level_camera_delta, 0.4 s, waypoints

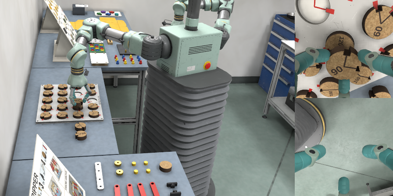R 244 753 2195, 0 100 0, 67 0 74, 59, tips 0 -38 147, 33 19 147, -33 19 146. L -278 868 1546, 0 100 -1, 99 0 16, 45, tips 0 30 146, 27 -15 146, -27 -15 146. Base. Camera 932, 4 47 88, 100 -8 0

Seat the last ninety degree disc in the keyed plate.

R500500500500500500501t500500500i499499500m501500500 L481509578501501501485t500488496i484509494m514509494 B500500500
